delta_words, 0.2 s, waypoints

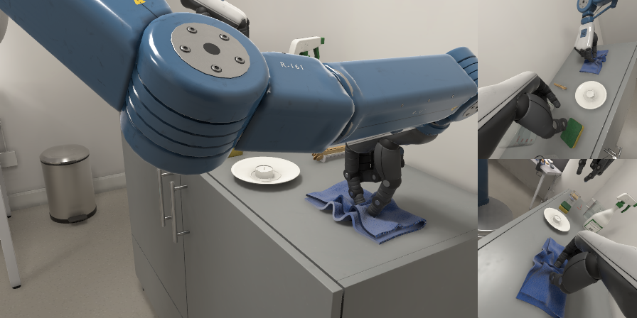R 237 389 746, 0 100 1, -49 -1 87, 1, tips 22 52 175, 23 85 176, 9 64 89, -14 61 79, -31 60 72. L -36 203 1024, 0 100 1, -100 0 6, 18, tips 21 -39 177, 22 -93 178, 9 -62 106, -14 -57 94, -30 -55 84. Camera 412, 0 37 93, 100 0 0

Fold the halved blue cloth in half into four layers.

R left 1 down 3 tipaway 0 close 1t501507498i501492498m500500501r500500500l501500500 L right 0 open 1t500500500i499500500m500500500r500500500l500500500
